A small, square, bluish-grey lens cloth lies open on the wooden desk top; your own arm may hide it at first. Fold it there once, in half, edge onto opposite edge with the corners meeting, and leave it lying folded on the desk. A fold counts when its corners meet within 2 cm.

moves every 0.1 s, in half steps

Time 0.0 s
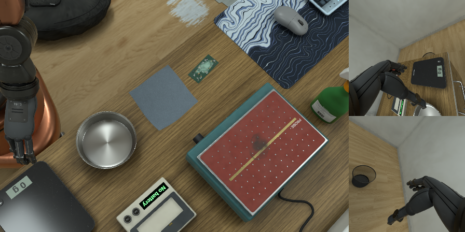C569 R345694260501600499496499400081t513490603i518589604m503590605r489590602e306605337 L438696312500600501503499600080t513510603i518411604m503411605r489410602e423594385

Lt500499500i500501500m500501500r500501500
L512506509500496500500t500489501i500512501m500512500r500512500
L530516521500492500500i500514501
L551530535499486502500t500486500i500513500m500512500r500512500
L567540548499480502500t500488500i500511500m500512500r500512500
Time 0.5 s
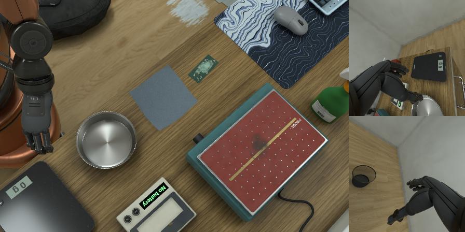C569 R345694260501600499496499400081t513490603i518589604m503590605r489590602e306605337 L445701318498600500495500600059t513497604i518426605m503424605r490423602e423595384

L579544555500476500500t500487500i500512500m500512500r500512500
L584544555501474498500t500493500i500505500m500511500r500511500
L584546555500474500500t500495500i500505500m500505500r500505500e507526395
L583546557500474500500t500501500i500501500m500500499r500503500
L583546557500474500500t500494499i500505499m500501499
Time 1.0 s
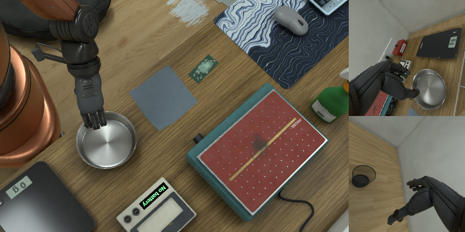C569 R345694259501600499496499400081t513490603i518589604m503590605r489590602e306606337 L467713333499600500471500596040t513488604i518436605m503435605r490435602e425600361

R499498502 L583546557500476500500t500501500i500501500m500501500
L581546556500476500500t500493499i500504499m500503500
L581546556500474500500t500500501i500499500m500499500
L580548553500474500500t500493500i500503500m500501500
L578552553500476500500t500502501i500498501m500500501
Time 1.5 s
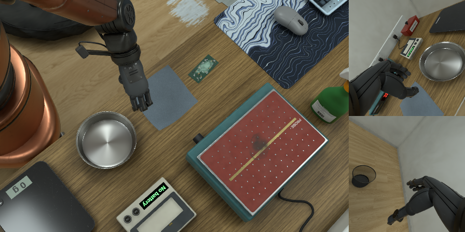C569 R344694260501600499496499400081t513490603i518589604m503590605r489590602e306605337 L487725346498600500452500588034t513483604i518438605m503436605r490436602e440617348

L573552550498476499500t500502500
L564550545498478499500
L552542536500482500500
L539532526500486500500
L522520515
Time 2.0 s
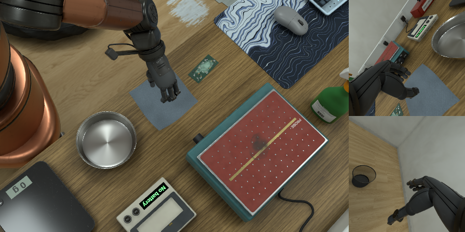C569 R344694260501600499496499400081t513490603i518589604m503590605r489590602e306605337 L504737357498600498437500577036t513485605i518437606m503436606r490436602e452633348

L508508507
hold
hold
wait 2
L502516505
L504536510
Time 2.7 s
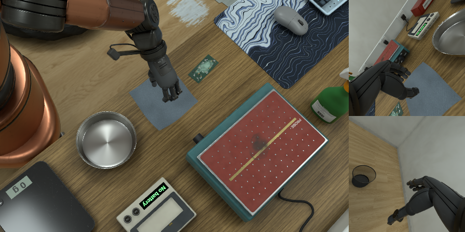C569 R344694260501600499496499400081t513490603i518589604m503590605r489590602e306605337 L504739358498600498437500577036t513485605i518437606m503436606r490436602e453636348

L507548516
L507550514
L503542510
L501532503
L500520500
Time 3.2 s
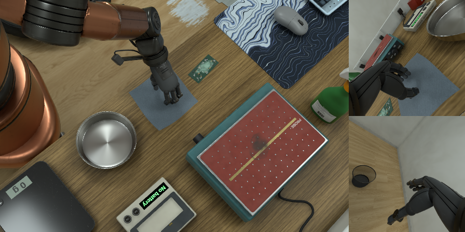C569 R344694260501600499496499400081t513490603i518589604m503590605r489590602e306605337 L505751361498600498437500577036t513485604i518437606m503436606r490436602e458647349

L500514500
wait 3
L500504500
L500506500
Lm500499500
hold
